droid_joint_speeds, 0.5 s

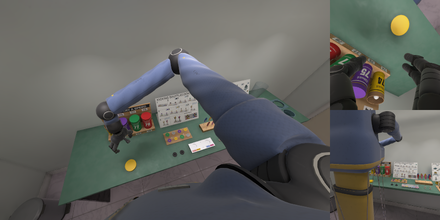R joints 87 6 -110 113 -70 -19 70, 553 153 192, 12 8 -99, -58 82 -1, 100, tips 0 -62 177, 15 61 178, -15 61 178. Torso joints 902. Base. Camera 133 -26 936, 63 -20 -75, -30 -95 0

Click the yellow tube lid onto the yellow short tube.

[-0.24, -0.10, -0.18, 0.07, 0.05, -0.30, 0.16, 0.34, 0.000, 0.000, 0.000, 0.000, 0.000, 0.000, 0.000, 0.000, 0.000, 0.004, 0.000, 0.000, 0.000]
